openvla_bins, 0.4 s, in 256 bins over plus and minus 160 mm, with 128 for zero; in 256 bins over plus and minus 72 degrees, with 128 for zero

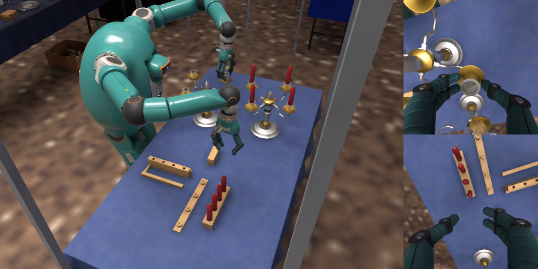R 94 51 1262, 2 75 66, -79 -39 47, 43, tips 0 -31 145, 12 30 147, -12 30 146. L 121 -295 1694, 1 76 64, 68 -48 56, 36, tips 0 27 145, 12 -26 147, -12 -26 146. Base. Camera 1883, -2 -75 -66

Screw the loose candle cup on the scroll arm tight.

128 128 128 128 128 128 89 128 128 128 128 128 128 128 128 128 128 128 128 127 96 102 53 128 124 128 128 132 128 128 133 128 128 128 128
